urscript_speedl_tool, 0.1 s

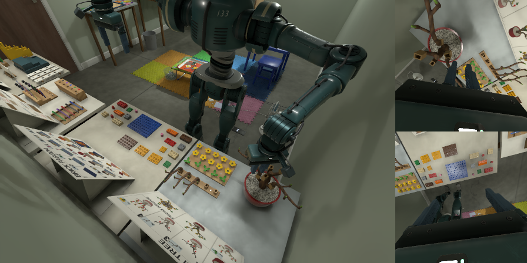R -331 324 741, 0 100 0, -83 0 56, 110. L 210 546 298, 0 100 -1, -100 0 -9, 20. Base. Camera 779, 0 76 65, 100 -1 0

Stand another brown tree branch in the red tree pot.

speedl(in_tool([0.000, 0.000, 0.000, 0.00, 0.00, 0.00]), a=5) # right
rq_move(0) # right
speedl(in_tool([-0.062, 0.253, 0.057, 0.00, 0.03, 0.80]), a=5) # left
rq_move(208) # left
set_base([0.000, 0.000, 0.00])
